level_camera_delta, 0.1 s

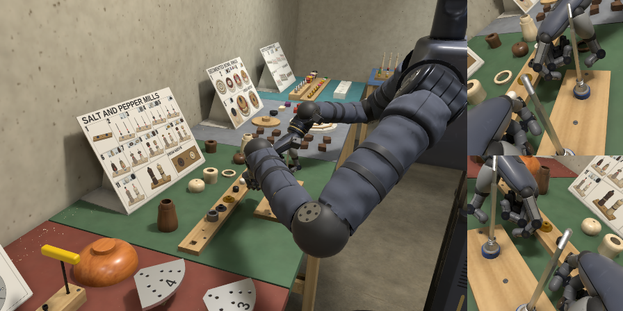R 167 528 1081, 9 94 -33, -96 0 -26, 28, tips 16 17 106, 16 76 108, 7 44 74, -10 40 66, -22 39 59. L 113 526 954, 33 94 9, 28 0 -96, 27, tips 16 -18 106, 16 -76 108, 7 -43 74, -10 -40 66, -21 -39 59. Base. Camera 579, 1 39 92, 100 -2 0

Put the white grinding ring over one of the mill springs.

R489495535500505500501t500500500i500500500m500500500r500500500l500500499 L467495484500493500501t500500500i500500500m500500500r500500500l500500500 B500500500
